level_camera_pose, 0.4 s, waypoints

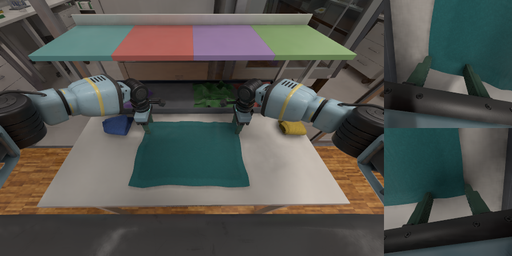R 214 517 423, 0 100 0, 0 0 100, 60. L -207 517 424, 0 100 0, 0 0 -100, 60. Base. Head 0 52. Camera 1333, 0 78 62, 100 0 0
R554629356500600500500500600060 L448629356500600500500500400060 B500500500 E500500

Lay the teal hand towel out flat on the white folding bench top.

R554630356500600500500500600060 L447630356500600500500500400060 B499500500
